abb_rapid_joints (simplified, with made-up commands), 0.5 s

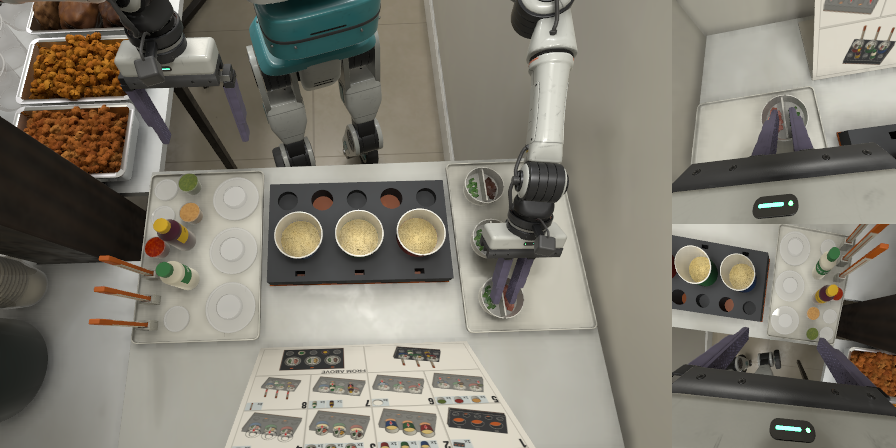R joints 139 67 -110 126 108 -96 73, 364 -291 238, 20 -5 -98, -27 -96 0, 128. L joints 88 17 -109 42 -84 39 -168, 778 168 42, 59 -17 -79, -28 -96 0, 20. Torso joints 357. Camera 762 -165 807, -29 7 -96, 30 95 -2
T_ROB_R: MoveAbsJ [138.7,67.1,-109.9,126.5,108.4,-96.4,72.9], v10, fine, tool0;
T_ROB_R: g_MoveTo 128.0;
T_ROB_L: MoveAbsJ [88.2,16.9,-108.7,42.3,-84.1,38.6,-168.1], v10, fine, tool0;
T_ROB_L: g_MoveTo 20.0;
Set_torso [356.8];

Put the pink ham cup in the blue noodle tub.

T_ROB_L: MoveAbsJ [88.1,16.8,-108.7,42.1,-83.9,38.6,-168.3], v10, fine, tool0;
T_ROB_L: g_MoveTo 4.3;
